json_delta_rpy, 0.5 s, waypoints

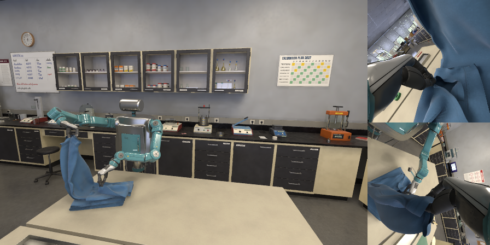R 612 -150 439, 36 24 -90, -49 87 4, 1, tips 15 36 125, 22 52 126, 5 53 127. L 593 44 130, 20 -8 -98, -91 34 -22, 0, tips 11 -45 123, 21 -45 124, 1 -52 126. Base. Camera 1535 862 778, -96 -23 -18, -24 97 1

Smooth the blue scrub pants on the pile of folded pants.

{"right": {"position": {"x": -0.1, "y": 0.0, "z": 0.6}, "rotation": {"roll": 0.0, "pitch": -0.1, "yaw": 0.0}, "grip": 0.00, "thumb": {"thumb_x": 4.4, "thumb_y": 33.0, "thumb_z": -14.5}, "index": {"index_x": -3.2, "index_y": -20.8, "index_z": -10.2}, "middle": {"middle_x": 0.0, "middle_y": -12.2, "middle_z": -6.7}}, "left": {"position": {"x": 22.9, "y": -2.4, "z": -7.0}, "rotation": {"roll": -0.7, "pitch": -2.6, "yaw": 0.0}, "grip": 0.01, "thumb": {"thumb_x": 7.4, "thumb_y": -26.8, "thumb_z": -13.3}, "index": {"index_x": -1.9, "index_y": 15.2, "index_z": -8.3}, "middle": {"middle_x": 3.5, "middle_y": 11.7, "middle_z": -6.1}}, "base": {"forward": 0.0, "left": 0.1, "turn_left": 0.0}}
